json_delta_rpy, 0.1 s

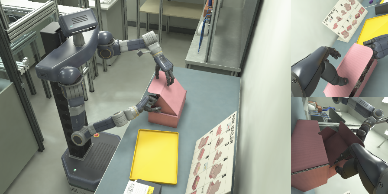R 523 -81 977, 89 35 -29, -11 78 62, 1, tips 12 31 123, 23 42 122, 6 52 122, -10 43 56, -22 42 51. L 512 19 1072, 5 -3 -100, -87 48 -6, 75, tips 15 -2 124, 23 -91 125, 6 -92 125, -10 -40 66, -21 -39 60. Base. Camera 785 -1152 1954, -23 73 -64, 95 31 0

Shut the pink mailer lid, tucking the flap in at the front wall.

{"right": {"grip": 0.00}}
